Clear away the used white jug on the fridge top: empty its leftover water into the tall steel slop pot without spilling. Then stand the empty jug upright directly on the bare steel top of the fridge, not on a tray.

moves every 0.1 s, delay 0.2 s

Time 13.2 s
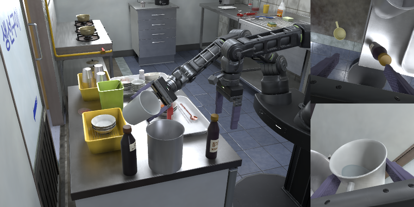C528 R485636498428528437443424531097e602592587 L566643489500600500473500596110e650569505

R503497500502500505500
R504497499503500505500
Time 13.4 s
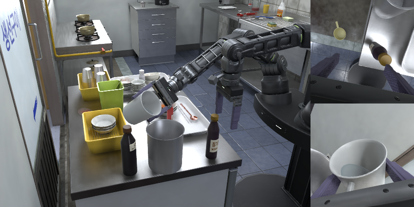C528 R486636497427526437446421530097e603591584 L566643489500600500473500596110e650569505

R504497500503500505500
R503497500502501505500
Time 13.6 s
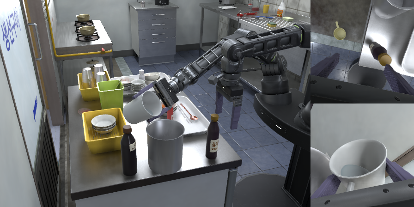C528 R486635497426525437449419528097e605591582 L566643489500600500473500596110e650569505

R503498499502501504500
R504498499502500504500
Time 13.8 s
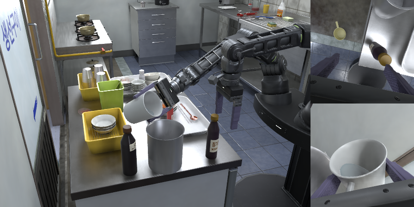C528 R487635497425523438452416526097e607591580 L566643489500600500473500596110e650569505

R503497500502500504500
R502497500502500504500
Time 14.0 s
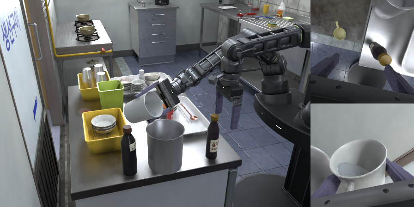C528 R487635496424522439454415525097e609591578 L566643489500600500473500596110e650569505

R503497499502500504500
R502497501502500504500
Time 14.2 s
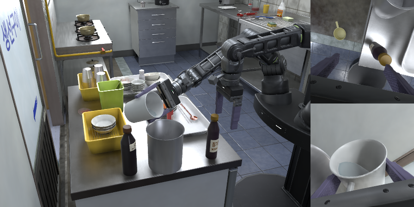C528 R488635496424521439457413524097e610591576 L566643489500600500473500596110e650569505

R503497501502500504500
R503498501502500504500
